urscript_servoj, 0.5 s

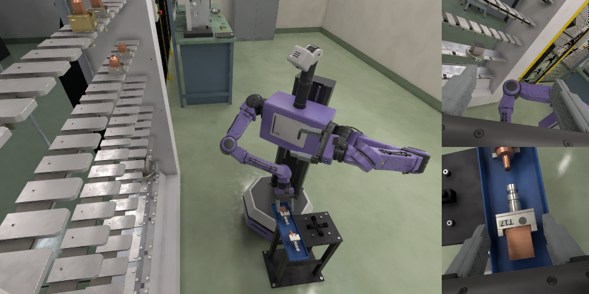R joints 64 5 66 108 0 77 58, 310 142 572, 40 40 -83, 71 -71 0, 68. L joints 136 71 72 105 14 -67 162, 444 150 1157, 7 -99 -14, -91 -12 39, 94. Torso joints 566. Camera 1131 328 1706, -59 -46 -66, -61 79 0
servoj([1.1230, 0.0905, 1.1497, 1.8795, 0.0010, 1.3428, 1.0111]) # right
rq_move(71) # right
servoj([2.3692, 1.2454, 1.2492, 1.8365, 0.2494, -1.1722, 2.8345]) # left
rq_move(0) # left
set_torso([0.566])

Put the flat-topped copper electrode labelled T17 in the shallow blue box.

servoj([1.3181, 0.1428, 1.2530, 2.1680, 0.1035, 1.5543, 0.9738]) # right
rq_move(11) # right
